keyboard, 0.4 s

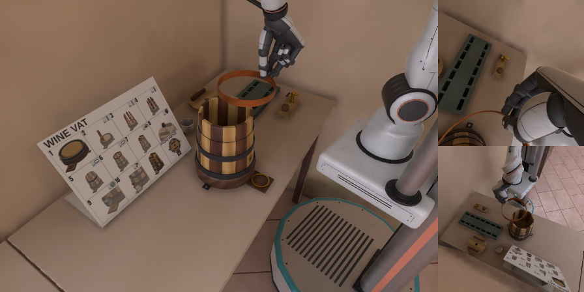R 148 465 838, -23 95 -20, 71 31 63, 0, tips 21 59 174, 32 78 176, 8 78 176, -14 61 79, -32 59 72. Camera 1533, 0 68 73, 100 0 0

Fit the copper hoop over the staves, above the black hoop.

> a39 f2 s30 q1
